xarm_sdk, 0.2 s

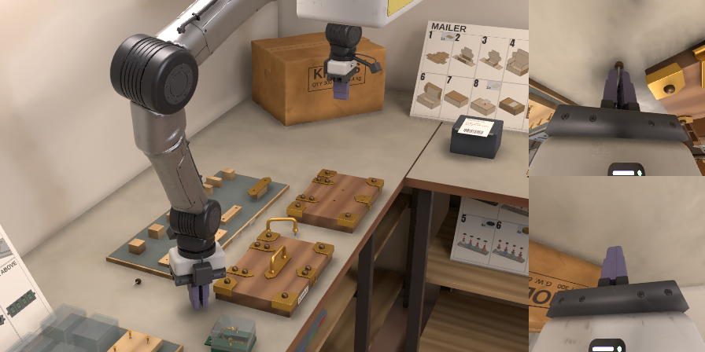R 208 -400 948, 1 0 -100, -6 100 0, 0. L 138 454 823, 1 2 -100, -68 -73 -2, 6. Base. Camera -539 1464 1648, 42 -80 -43, -89 -46 -1
right.set_servo_cartesian([208.3, -399.9, 948.1, -179.9, 0.4, -176.7])
right.set_gripper_position(0)
left.set_servo_cartesian([138.0, 453.9, 823.4, -179.1, 0.2, -42.8])
left.set_gripper_position(51)
base.move(0.0, 0.0, 0.0)

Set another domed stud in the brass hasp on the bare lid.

left.set_servo_cartesian([138.0, 453.8, 823.4, -179.0, 0.3, -42.9])
left.set_gripper_position(2)
